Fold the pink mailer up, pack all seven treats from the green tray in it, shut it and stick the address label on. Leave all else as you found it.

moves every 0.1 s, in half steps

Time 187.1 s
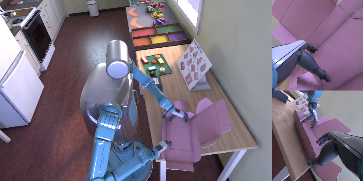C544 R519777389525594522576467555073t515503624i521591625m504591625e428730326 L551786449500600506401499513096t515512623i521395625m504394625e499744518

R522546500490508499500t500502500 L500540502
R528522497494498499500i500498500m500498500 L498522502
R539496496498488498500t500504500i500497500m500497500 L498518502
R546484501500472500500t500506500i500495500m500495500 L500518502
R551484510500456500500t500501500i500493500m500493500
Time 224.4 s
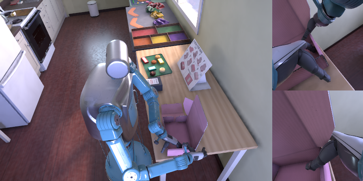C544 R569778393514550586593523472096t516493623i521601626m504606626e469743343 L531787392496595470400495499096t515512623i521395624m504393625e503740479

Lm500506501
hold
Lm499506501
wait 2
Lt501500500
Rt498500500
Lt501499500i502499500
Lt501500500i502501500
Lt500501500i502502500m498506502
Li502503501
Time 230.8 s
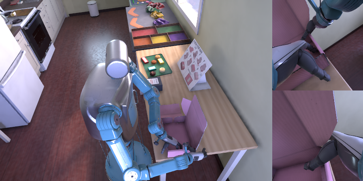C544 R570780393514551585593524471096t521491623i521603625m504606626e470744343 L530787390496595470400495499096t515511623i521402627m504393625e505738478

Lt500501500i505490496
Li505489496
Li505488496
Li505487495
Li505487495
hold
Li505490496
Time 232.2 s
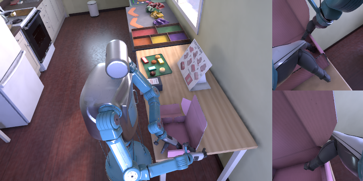C544 R570780393514551585593524471096t521491623i521603625m504606626e470744343 L530787390496595470400495499096t515512623i522391623m504394626e505738478

Li503498499
hold
Li503499500
Li503500500m498507501
Li503501500
Li503502500
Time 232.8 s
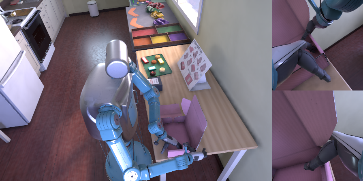C544 R570780393514551585593524471096t521491623i521603625m504606626e470744343 L530787390496595469400495499096t515513623i522391622m504394625e505738478

Li503503501
Li503504501
Li502507503
Li502509503
Lt499499500i502511504
Li502511503
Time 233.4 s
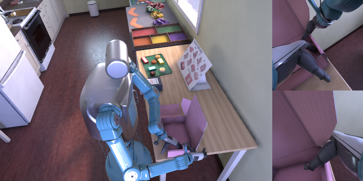C544 R570780393514551585593524471096t521491623i521604625m504606626e470744343 L530787390496595469400495499096t515512623i521396625m504395625e505738478

Li502510503m498506502
Lt500499500i502509502
Li502508502m498505501
Li502507501
Lt500501500i502506501m499504501
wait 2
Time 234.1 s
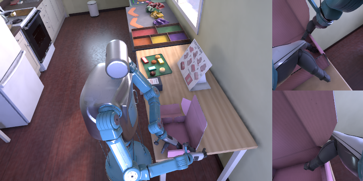C544 R570780393514551585593524471096t521491623i521604625m504606626e470744343 L530787390496595470400495499096t515513623i521405626m504395625e506738478

Lm499503501
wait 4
Li502504501m499503501
hold
Lt501499500
Li502505501m499502501
Li502504501
Li502503501
Lt499501500i502502500
Li502501500
Li502500500
Li501501500
Li501501500m499502501
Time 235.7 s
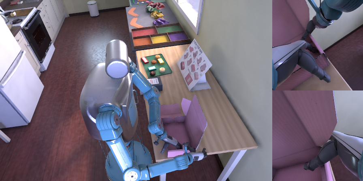C544 R570780393514551585593524471096t521491623i521604625m504606626e470744343 L530787390496595470400495499096t515513623i521405627m504394625e506738478

Lt500499500i501500500
Li501501500
hold
Lm499502501
Li501501501
Li501502501
Li502501500
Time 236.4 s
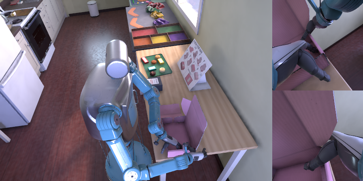C544 R570780393514551585593524471096t521491623i521604625m504606626e470744343 L530787390496595470400495499096t515512623i521405627m504394625e506738478

Li502499499
Li502498499
Li502498500
hold
hold
Li502500500
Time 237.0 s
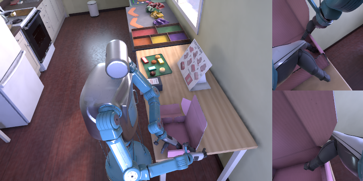C544 R570780393514551585593524471096t521491623i521604625m504606626e470744343 L530787390496595470400495499096t515512623i521405627m504393625e505738478

Li502499500
hold
hold
Li502498499
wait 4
Li502499500m500503501
Li501500500
hold
Li501501500
Li501501501
Li501502501
Li501502501m500503502
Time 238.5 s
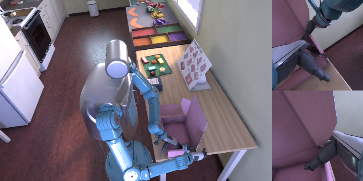C544 R570780393514551585593524471096t521491623i521604625m504606626e470744343 L530787390496595470400495499096t515512623i521405627m504393625e505738478

hold
Li501503501
L492506503499496506500
L483496508499490506500i501501500
L482462516500490504500i501499499e517490510
L486422521t500496501i500495499m499503499e539472514
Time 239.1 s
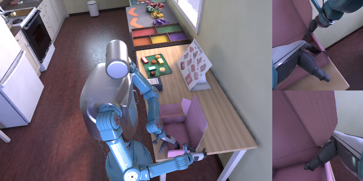C544 R570780393514551585593524471096t521491623i521604625m504606626e470744343 L527783392496595469400494494095t515512623i522407627m504396627e506738479

L494402521510508501500i499493499m500504499e558448506
L496400518522522500500t500493502i499497499m500499499e565428493
L501432506527536495500t500489501i499506499m500503499e555430490
L503470492525546491500t500486500i500510499m500508499e535448492
L504494484523552490500i500510500m500511500e523462492
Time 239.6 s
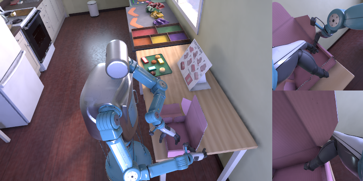C544 R570780393514551585593524471096t521491623i521604625m504606626e470743343 L526764396495599486401498516080t515500625i521408626m504401625e519723478

L506500483521552490500t500496500i500504500m500512500e519466492
L506500483519552490500t500496500i500504500m500505500e519468492
L504500482519552488500m500505500
L504502482521550488500i500499500m500499500e503488490
L504502482519550490500t500493500i500502500m500502500e499492490
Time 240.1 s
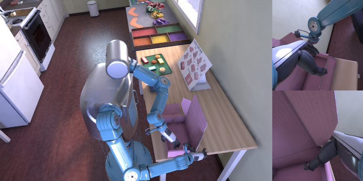C544 R570780393514551585593524471096t521491623i521604625m504606626e470744343 L527764392504600506420500560065t515492624i521414625m504411625e523716476

L504504482515554488500t500496500i500504500m500504500e502496498
L504506480512560485500t500495500i500504500m500510500e501502508
L504508482508562485500t500496500i500505500m500506500e501508512
L504510482506562485500t500496500i500505500m500505500e500508516
L504510482506562483500m500504500e505500511
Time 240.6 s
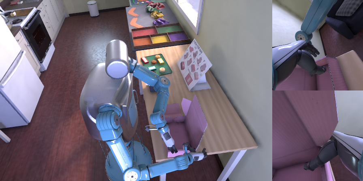C544 R570780393514551585593524471096t521491623i521604625m504606626e470743343 L528765388523597509463500593052t515486624i521419626m504419625e523716478

L504510482508560485500t500497500i500502500m500503500e503502508
L517540488505540490500t500501500i500501500m500501500e491520505
L531578493500516496500t500498500i500503500m500501500e473548505
L530582499t499500500i500501500e470550503
L520562500500500500500
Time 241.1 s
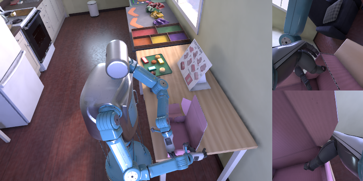C544 R570780393514551585593524471096t521491623i521604625m504606626e470744343 L533778385533594504492499600046t515484624i521423626m504422625e520723479

L516548500
L516544502t500499500i500502500m500502500
L512530501t500495500i500505500m500505500
Li500505500m500505500
L502504498i500506500m500505500
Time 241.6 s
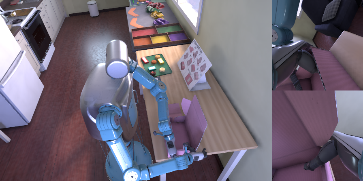C544 R570780393514551585593524471096t521491623i521604625m504606626e470744343 L536786385533594504492499600041t515482624i521426626m504425625e517726478

Lt500496500i500506500m500505500
Lt500496500i500506500m500505500
Lt500496500i500506500m500505500
Lt500496500i500506500m500505500
Lt500496500i500506500m500505500
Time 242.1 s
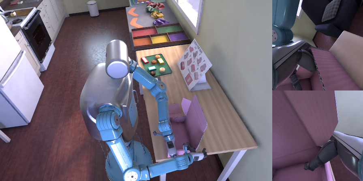C544 R570780393514551585593524471096t521491623i521604625m504606626e470744343 L536787385533594504492499600026t515475624i521435626m504433625e517726478

Lt500495500i500506500m500505500
Lt500495500i500506500m500505500
Lt500495500i500506500m500505500
Lt500495500i500506500m500505500
Lt500495500i500502500m500505500
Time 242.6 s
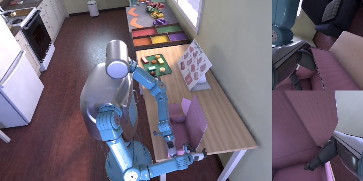C544 R570780393514551585593524471096t521491623i521604625m504606626e470744343 L536787385533594504492499600012t515469624i521443626m504441626e517726478

Lt500495500i500501499m500505500
Lt500495500m500506500
Lt500498499i500505499m500502499
Lt500494498i500509498m500503498
Lt501489496i499512497m500504497
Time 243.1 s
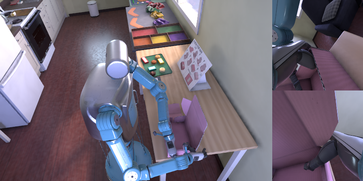C544 R570780393514551585593524471096t521491623i521604625m504606626e470744343 L536786385533594504492499600007t515465624i521444626m504443626e517726478

Lt501487496i499511496m500505497
hold
hold
hold
hold
hold
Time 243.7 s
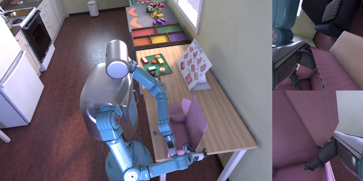C544 R570780393514551585593524471096t521491623i521604625m504606626e470744343 L536787385533594504492499600005t515464624i521445626m504444625e517726478

hold
hold
hold
hold
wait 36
R494502499
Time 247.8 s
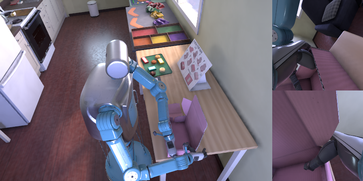C544 R570780393513551585593524471096t521491623i521604625m504606626e470744343 L536787385533594504492499600005t515464624i521445626m504444625e517726478

R494486495
R493464489
R494450481502494496500 L502500502
R496470477503476492500t501497501 L499500508500502500500
R500494478503462488500t502496501 L499500514500506500500
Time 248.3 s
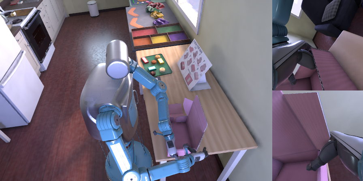C544 R568773389505550587596521482096t513492624i521604625m504606626e470740339 L536787386533594504493499600005t515465624i521445626m504444625e517726479

R503504492t502495500 L500502522500508500500
R499500510502500496500 L499502530500510500500
R496500520500512498500t501498499 L498502538500514500500
R496500522500512500500t500499500 L500502538500514500500
R498502520500512500500 L500502534500512500500
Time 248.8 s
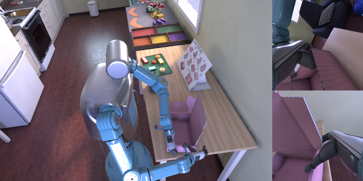C544 R568773392507549587597518482096t515488623i521604625m504606626e470741339 L536787394533594499504499600005t515464624i521445626m504444625e521726488

R498500516500510500500 L501500530502510500500
R499500512500508500500 L500500522502506500500
R499500508 L500500514500504500500
hold
hold
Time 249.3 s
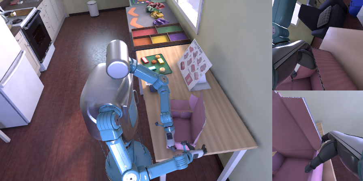C544 R568773395511549587596518477096t515488623i521604625m504606626e469742340 L536787399533594498509499600005t515465624i521445626m504444625e522724494

hold
R498512498502506502500
R498524496501510506500
R498532496
R498536500
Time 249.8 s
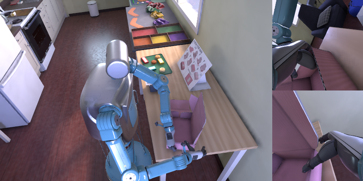C544 R568776394514548587594521473096t524484622i521604625m504606626e468743341 L536787399533594498509499600005t515465624i521446626m504444625e522724493

R496534502498500500500t491504501
R496530502t489506502
R496532502t483509503
R496532504t479511503
R494534503t476513504
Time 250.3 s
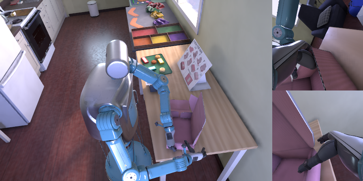C544 R568779393514547587593523473096t533480620i521604625m504606626e469743342 L536787399533594498509499600005t515465624i521446626m504444625e522725493

R494536501t474515504
Rt470517504
Rt467519505
Rt465521505
Rt464523505
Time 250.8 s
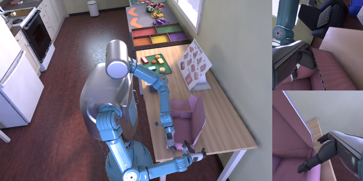C544 R569780393513546588593525473096t534479619i521604625m504606626e469743342 L536787399533594498509499600005t515465624i521446626m504444625e522725493

Rt467525506 Lt501490496i500507497m500502499
Rt467526506 Lt500497499i500502499m500501500
Rt467527506 Lt500501500i500499500m500499500
Rt466528505 Lt500501500i500499500m500499500
Rt466529505 L500500500t500502500i500498500m500498500
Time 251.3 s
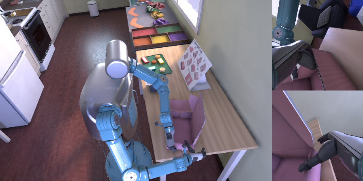C544 R568779394513546588593525473096t532482620i521604625m504606626e469743342 L535786399533594498509499600008t514467625i521444626m504443625e522725493

Rt465529504 Lt500502500i500498500m500497500
Rt462529503 Lt500505500i500493500m500494500
Rt462529502 Lt501510500i500487500m500489500
Rt462530502 Lt501514500i500483500m500485500
Rt463531502 Li500486500m500487500
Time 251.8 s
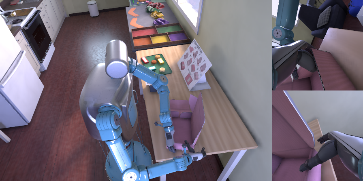C544 R568779394513546588593525473096t530483621i521604625m504606626e469743342 L535786399533594498509499600034t515478625i521429626m504430625e522725493

Rt463532502
Rt463533502
hold
Rt463534501
R496530500
R494490501t464535501
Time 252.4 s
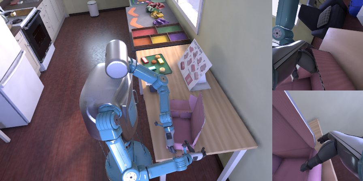C544 R568778394513546588593525473096t527485622i521604625m504606626e469743342 L535786399533594498509499600044t515483625i521424626m504424625e522725493

R494452503t465534501
R498460504t474528499
R500484502t487514498 L498492500500502500500
Rt496502499 L484458502498506502500
R496500498t498495500 L471422505498510502500
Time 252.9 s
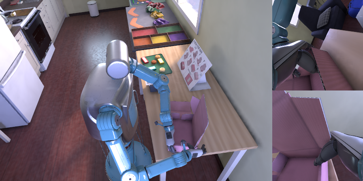C544 R567771395514549586594522472076t496514624i521604625m504606626e467742340 L534783399533595497511499599044t515483625i521424626m504424625e523723495

R478500498t500489499 L465400508e528454517
R459498490t500486498 L468398515500500502500t500502500i500498500m500498500
R459492451496498500500t504485498 L486430537499478510500t500507500i500493500m500492500
R473488413494498501500t507486498 L509470563500456518500t500513500i500487500m500487500
R483490398492498503500t508488499 L522492577502446520500t500517500i500483500m500483500
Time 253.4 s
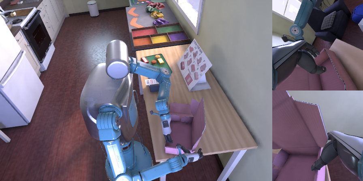C544 R560769385514551585594521473094t500496623i521604625m504606626e460738332 L529763407526596500498501600056t515488625i521418626m504417625e527717503

R489490400490496503500t514491500 L523494581500446520500t500514500i500487500m501487500
R492480423479494506500t512495501 L519496583500446520500
R493472449467492509500t509498501 L519498585500446522500t500503500
R492470461461492510500 L514500590492444521500t500506500i500494500m500494500e472508577
R483474468463492510500 L508500593484444520500t500510498i500492499m500489500
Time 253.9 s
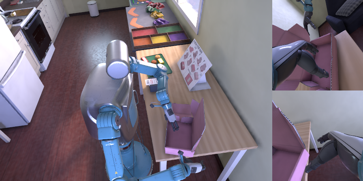C544 R556765365506570572594520473096t514488623i521604625m504606626e459726321 L534762430505600505449498586085t515503625i521403626m504404625e522720522

R455484489476490501500t501500500e477456467 L504500595480446518500i500491498
R422494512489488493500 L502502595480446518500
R403500520495488487500 L500502593480446520500
R403500522498488486500 L500502593480446520500t500501500
R407498522497488488500 L504502591480448518500
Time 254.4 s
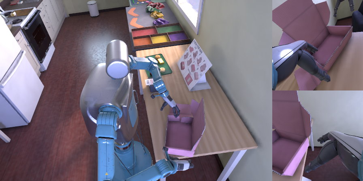C544 R537763366504578562597511479096t515488623i521604625m504606626e445712312 L534761455489598484414499550096t515512623i521397625m504394625e505720548

R415496527497488490500e463414472 L507502587480450516500
R439498560488486495500e482490498 L512506592474460513500
R472498596474486501500 L521510603467474509500
R496496616463488504500 L528514614461482504500
R502494631457486505500 L532514618458484501500
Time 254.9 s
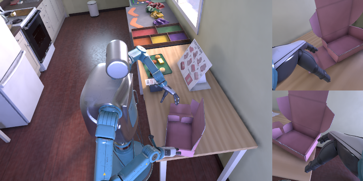C544 R524762385501588548599505490096t515488623i521604625m504606626e444721316 L538763480488588454402497521096t515512623i521397625m504394625e484704569

R508496636455486503500 L552512598464486500500
R518502635452490499500 L596508545484490498500
R528510632448492496500 L629504494500496498500e572546464
R532514632446494496500 L638500473508500499500e592550450
R524510611456496495500 L619508495512500497500
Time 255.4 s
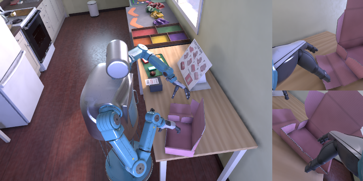C544 R530764419499600504600501497096t515488623i521604625m504606626e479746357 L564765490492581442401500514096t515512623i521397625m504394625e491704566

R509502561476496497500 L573532554521500496500
L531542584523500496500
R498500500 L508528555514500498500
hold
hold
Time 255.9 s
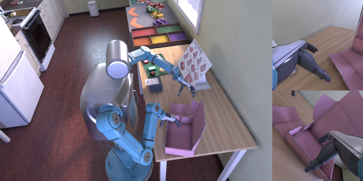C544 R531764427500600493600500498096t515488623i521604625m504606626e485746367 L575772502493588453401500514096t515512623i521397625m504394625e495706563

L500500500
hold
hold
hold
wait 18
Le496508498
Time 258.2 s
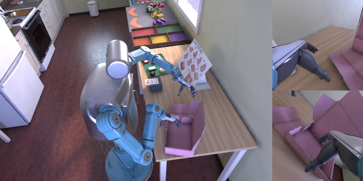C544 R531764427500600494600500498096t515488623i521604625m504606626e485746367 L575772502494588453401500514096t515512623i521397625m504394625e495706563

Le488522497
Le487532495
R500502500 Le485536492
L500500498e485538488
Le483540486
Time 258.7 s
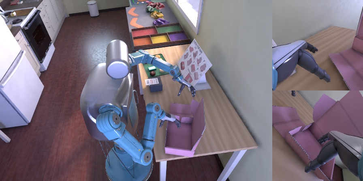C544 R531764427500600494600500498096t515488623i521604625m504606626e485746367 L575772502493588453401500514096t515512623i521397625m504394625e492714562

Le484542484
Le484544482
Le484546478
Le485548472
Le486548466
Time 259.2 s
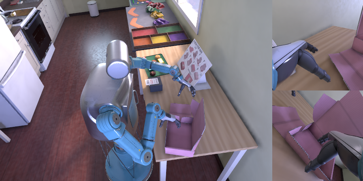C544 R531764427500600494600500498096t515488623i521604625m504606626e485746367 L575772502493588453401500514096t515512623i521397625m504394625e487726556

Le488548462
Le491536471
L500500500
hold
hold
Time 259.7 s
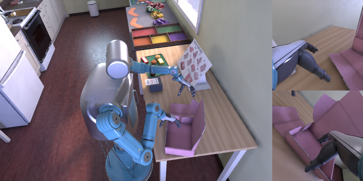C544 R531764427500600494600500498096t515488623i521604625m504606626e485746367 L575772502494588453401500514096t515512623i521397625m504394625e485733551

hold
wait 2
R499528490500506504500 L511502455500506500500
R500556480501510508500e480506482 L519506418500512500500
R503570474501512512500 L515526437500510498500
R507570477501512510500 L504546482499504494500
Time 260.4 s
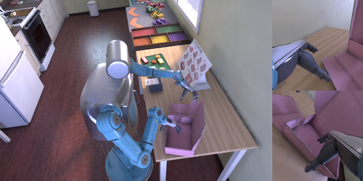C544 R531776422493600494599507491096t515488623i521604625m504606626e481747364 L577775490491588454402501520096t515512623i521397625m504394625e490736544

R507566491501508506500 L497558506499500492500
R508558503500502502500 L497556506495498493500
R506544503 L497544492480500502500
R500530500 L496530477465502506500
R498522500 L496520465455502505500
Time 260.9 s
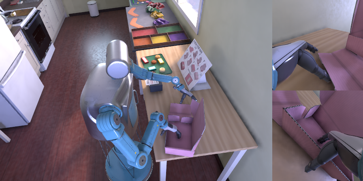C544 R533787422492600494599508489096t515488623i521604625m503606625e477749364 L576786487491578438402505520096t515512623i521397625m504394625e488740540

R496524500t500503501i500499500m500497500 L495516455453502503500
R498524500m501497500 L493514451453502505500
R500524498t500505502i500498501m501496501 L493510453457502507500
R502522496t500510502 L500504462473502505500
R502522496t500511502i500499500 L507498471492504503500t501500500
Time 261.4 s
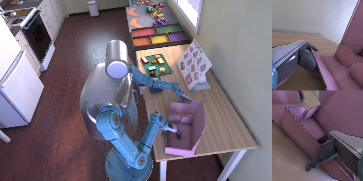C544 R533788422494600496599506489096t514492624i521601626m503604624e477749363 L574788475487552416402508520096t514512623i521397625m504394625e489746527

Rt501509502 L515492477501506506500
Rt501507502 L516484480503510512500
L513476477504512517500
R500522498 L507472471506514519500t504498501
L504470460506520519500t505497501
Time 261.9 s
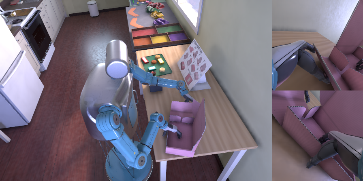C544 R534788422495600495599505489089t515499626i521600626m503605624e477749363 L576782469471553420405495531096t512515622i521397625m504394625e498742526

L506468446508524523500t506496502
L505468432513524530500t506495502
L504472428518520536500t505494502
L501476432522520535500t504493502
L496480439523518529500t504494502
